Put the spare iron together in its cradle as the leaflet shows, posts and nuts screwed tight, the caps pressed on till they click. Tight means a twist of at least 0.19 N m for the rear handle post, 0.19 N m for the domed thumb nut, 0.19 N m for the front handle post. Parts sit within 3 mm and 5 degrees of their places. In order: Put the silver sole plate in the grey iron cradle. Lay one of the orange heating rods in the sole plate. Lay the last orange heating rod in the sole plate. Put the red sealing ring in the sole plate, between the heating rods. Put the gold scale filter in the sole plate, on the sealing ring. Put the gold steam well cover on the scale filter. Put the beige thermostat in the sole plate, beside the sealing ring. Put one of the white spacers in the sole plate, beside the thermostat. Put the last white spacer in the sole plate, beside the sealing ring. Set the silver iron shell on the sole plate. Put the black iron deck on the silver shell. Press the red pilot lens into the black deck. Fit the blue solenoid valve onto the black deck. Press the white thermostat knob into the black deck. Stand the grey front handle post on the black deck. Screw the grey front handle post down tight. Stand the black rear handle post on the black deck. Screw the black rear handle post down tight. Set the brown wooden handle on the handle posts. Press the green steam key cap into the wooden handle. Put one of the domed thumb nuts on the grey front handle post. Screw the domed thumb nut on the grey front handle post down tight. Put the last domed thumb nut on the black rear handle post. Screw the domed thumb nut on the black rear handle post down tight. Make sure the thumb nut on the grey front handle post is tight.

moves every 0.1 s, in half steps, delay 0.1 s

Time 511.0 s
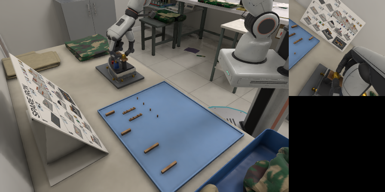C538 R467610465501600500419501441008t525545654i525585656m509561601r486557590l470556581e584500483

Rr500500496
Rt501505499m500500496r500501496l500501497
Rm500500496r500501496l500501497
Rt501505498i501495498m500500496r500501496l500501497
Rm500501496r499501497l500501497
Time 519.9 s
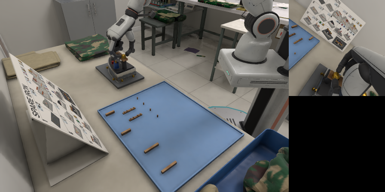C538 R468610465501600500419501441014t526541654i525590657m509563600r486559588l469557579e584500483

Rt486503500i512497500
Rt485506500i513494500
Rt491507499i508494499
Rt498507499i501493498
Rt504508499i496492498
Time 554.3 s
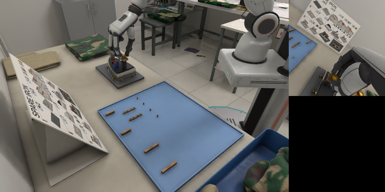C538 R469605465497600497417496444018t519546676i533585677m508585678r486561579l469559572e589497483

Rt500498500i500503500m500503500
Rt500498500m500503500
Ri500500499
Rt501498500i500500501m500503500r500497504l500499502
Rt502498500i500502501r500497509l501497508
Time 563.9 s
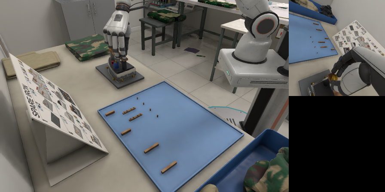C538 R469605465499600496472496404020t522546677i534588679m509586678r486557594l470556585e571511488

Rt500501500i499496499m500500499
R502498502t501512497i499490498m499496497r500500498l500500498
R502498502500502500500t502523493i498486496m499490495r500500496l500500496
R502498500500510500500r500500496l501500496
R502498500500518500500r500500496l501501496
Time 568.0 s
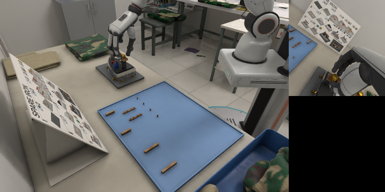C538 R469605465497600497420496440029t521542676i534592678m509592678r486557591l469557581e587498484

R502498502500464500500r500500503
R502500504500464500500l500499502
R502498502498464500500
R500498502498464498500
R500498502500464498500l501499501
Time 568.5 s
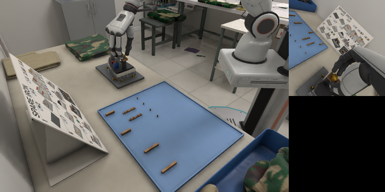C538 R469605465497600497445496417029t521542676i534592678m509592678r486557594l469556584e579504487

R500500502500464498500
R500498502498466498500
R500498502498474498500
R502498502500488500500
R502498500500496500500
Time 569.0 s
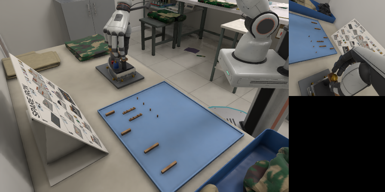C538 R469605465499600496471496404029t521542676i534592678m509592678r486557594l470555585e572511488

hold
R502500500
R502500500t500504500i500495500m500496500
R500498498
R500498498i500495500m500495500
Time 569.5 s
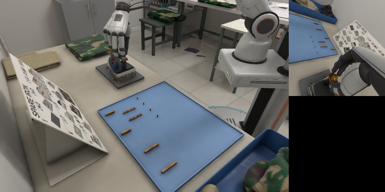C538 R469605465499600496472496404025t521544676i534590678m509589678r486557594l470555585e571511488

Rt500503500i500501500m500495500
Rt500503500m500495500
Rt500498500m500495500
Rt500505499i499496499m500498499r500500499
Rt502518494i498489497m500493496r500500496l500501497
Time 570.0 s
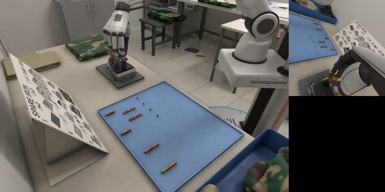C538 R469605465499600496472496404020t521545676i534589678m509584678r486557594l470555585e571511488

R502498500500506500500t502524492i498487496m500490494l501501496
R502498500500516500500t501518494i499492498m500491496r500500496l501501496
R502498498500520500500t502521493i499491497m499490495r500500496l501501496
R502496500500522500500t503524492i498490497m499488495r500500496
R502496500500522502500t505528490i498489496m499487494r500501496l500501497
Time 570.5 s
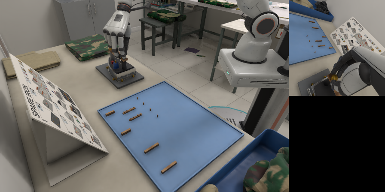C538 R469605465499600497461497408014t520548676i534583677m509583677r486557588l470557579e575508487

R502496500500522502500t505526490i498490496r500501496l500501497
R502496500500524502500t505521493i498493497m499490495r500501496l500501497
R502496500500524502500t506524492i498491497m499488495r499501496l500501497
R502496500500522502500t508527490i497489496m500487494r499501497l500501497
R500496500500522500500t509530488i497488495m500485493r499502498l500501498
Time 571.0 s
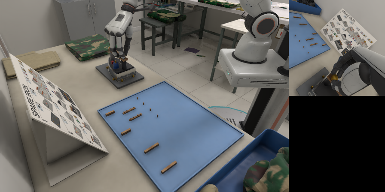C538 R469605465498600497442496419013t518549675i534583677m508583677r486558582l469559574e581503486

R502496500500524500500r500502498
R502496498500524502500i497488496r500502499
R502496498500524502500t510530489
R502496498500524502500
R502496500502522500500
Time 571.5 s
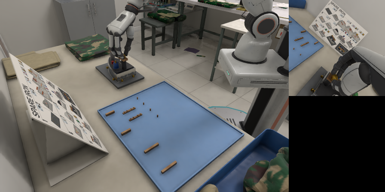C538 R469605465497600496426496433013t517549675i534583677m509583677r486560580l469559572e586499484

R502496500502522500500
R502496500500518502500t513530489i497487495
R502496498500510502500
hold
hold
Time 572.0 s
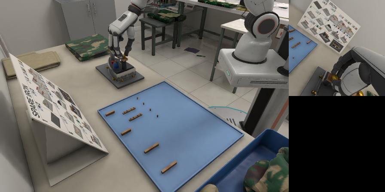C538 R469605465497600497417496444013t518549675i534583677m509584677r486560580l469559572e589497483

hold
Rt513530488
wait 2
Rt506516496i498493498m499492497
Rt499500500i500499500m500499500
Rt499499500i500501500m500501500
Rt500499500i500502500m500502500
Rt501499500i500503500
Rt501499500i500503500m500503500
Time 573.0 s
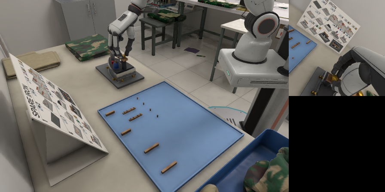C538 R469604464496600498417496445018t517546676i534585677m508586678r486560580l469559572e589497483

Rt502496500i500505500m500505500r500499502l501498503
Rt503495500r500497509l501496505
Rt503497500i500503501m500503500l501497507
Ri500502501r500499504l500499504
R502498502500494500500r500500503l500500502
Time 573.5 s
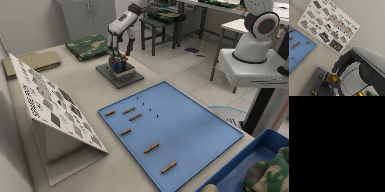C538 R469605464496600497417496445028t521541676i534591678m508591678r486558588l470556579e589497483

R502498502500480500500t500500501r500500503l500500502
R500500502500472500500l501500502
R500500502500470500500r500500503l501500502
R502498502500470500500r500500503l501500503
R502498504498470500500
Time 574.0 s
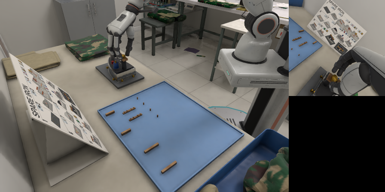C538 R468605464497600498431496428029t521541677i534591678m508591678r486557592l470556582e583501485

R502498502498472498500l500500502
R500498502500472498500
R500498500500470500500
R500500502498470500500
R502498502498470498500
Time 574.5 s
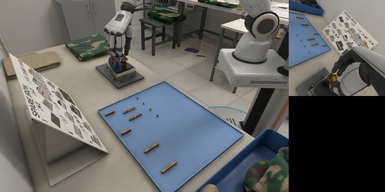C538 R469605465497600497454496411029t521541677i534591678m508591678r486558594l470555584e576507487

R502498502500470498500
R502498500500478498500
R502500500
R502498500500498500500
hold
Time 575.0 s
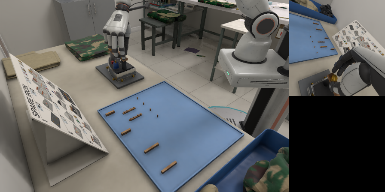C538 R469605465499600496472496404029t521541677i534591678m508591678r486558594l470555584e571511488

hold
Rt500506500i500495500m500495500
R502498502
Rt500506500i500494500m500495500
Rt500501500i500495500m500495500
Ri500494500m500495500
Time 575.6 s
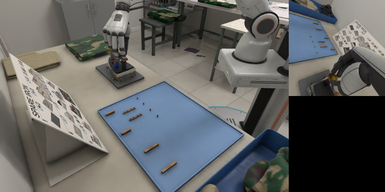C538 R469605465499600496472496404018t521546677i534585678m508586678r486558594l470555584e571511488

Rt501507498i499497499m500498499
Rt502521493i498492497m500493496r500500497l501501497
Rt503533488i497487495m500488494r500500496l501501496
Rt504536486i497484494m499485493r500500496
Rr500500496l501501496
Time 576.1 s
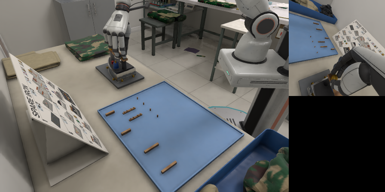C538 R469605465499600496472496404014t521549677i534583678m509584677r486558590l470556581e571511488

Ri497483493m499485493r500500496
Rr500501496l500501497
Rr500501496l500501497
hold
R502498500498504500500i497484494r499501496l500501497
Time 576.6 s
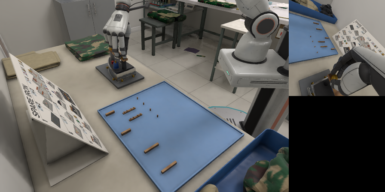C538 R469605465499600497472497404013t521549677i534583678m508583677r486558584l470558576e571511488

R502498500498514500500
R502498500500522500500r499501497l500501497
R502496500500522502500
R502496500500522502500r500502498
R502496500500522502500
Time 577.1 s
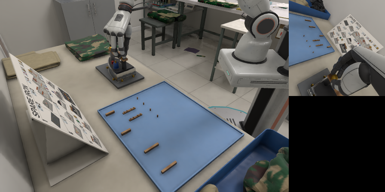C538 R469605465499600497455496411012t519550676i534582678m508584677r486560580l469559572e576507487

R500496500500522502500
R500496500500524500500
R500496500500524500500t509534487
R500496502500524502500
R500496502500524502500
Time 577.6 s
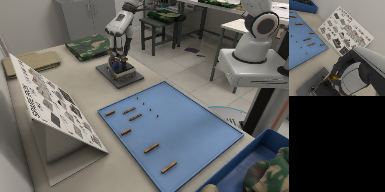C538 R469605465498600496437496423012t517550676i535581677m508584678r486561579l469559572e582502486

R500496502500522502500
R498496502502520502500t512534487m500484492
R500496500502514502500
R500496502502510502500t514534487
R500496502500508500500
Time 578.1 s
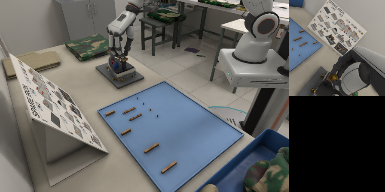C538 R469605465497600497426496433011t516550676i535581677m509584677r486561579l469559572e586499484

R500496502500508500500
R500496502500508502500t515534486i495485494m499483492
R500496502502508502500
R500496502502510500500t516534486
R500496502500510500500
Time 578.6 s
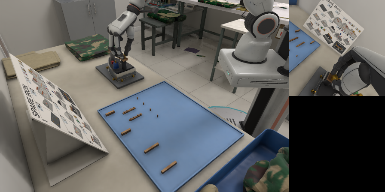C538 R469605465498600497421496439012t516550676i534582678m509584677r486561579l469559572e587498484

R500496502500508502500
R500496500500508502500t517534486i496483493
R502498500500500500500
hold
hold
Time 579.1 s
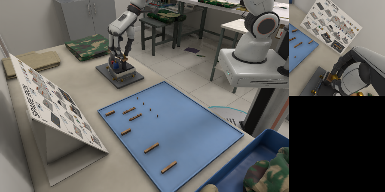C538 R469605465497600497420496440012t518550676i534582678m509584677r486561579l469559572e587498484

hold
Rt517535486
Rt516533487i496483494m499484493
Rt508516495i498492497m499492497
Rt498500500i500501500m500499500
Rt491499500m500501500
Rt492498499i500502500m501502499
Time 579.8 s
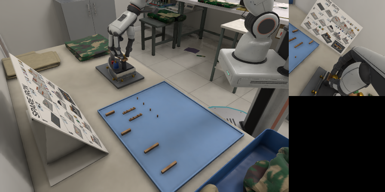C538 R469605464497600497420496440015t524548677i534583678m509585678r486561579l469559572e588498483

Rt496499499i500502500m500502499
Rt499498499i500503500m500503500
Rt501494500i500507500m500507501r500497504l500499502
Rt502495500m500505500r500497509l501497507
Rm500502500r500497509l501498505
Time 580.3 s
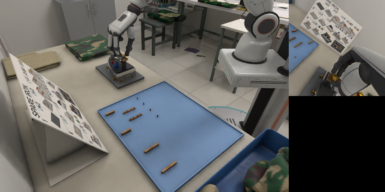C538 R469605465497600497420496441027t519542676i534590678m509591678r486558582l469559573e588498483

Rt502500500i500501500r500499504l501498507
R502482502r500500503l500499506
R500458506r500500503l500499506
R487444523r500500503l500500503
R468448549r500500503l501500501
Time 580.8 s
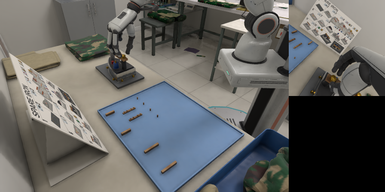C538 R468599465497600497420496441029t521541676i534592678m509592678r486557591l469555584e589497484

R453462570500498500500
R449478580
R449494580
R451508572
R464522554
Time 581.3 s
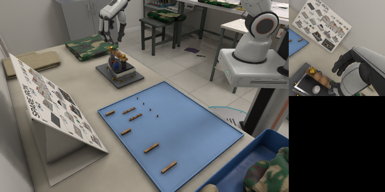C538 R455593485498600497420496440029t521541676i534592678m509592678r486557593l470556584e577507492

R481532529500498502500
R493526512
R500510502
hold
hold
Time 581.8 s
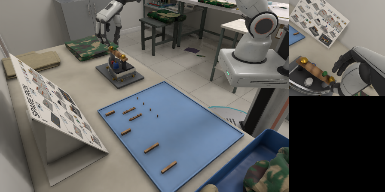C538 R451598491497600497421496439029t521541676i534592678m509592678r486557593l470556584e573510494

Rt500499500
R500502500
R498506500502500500500
R498508500
R500508500
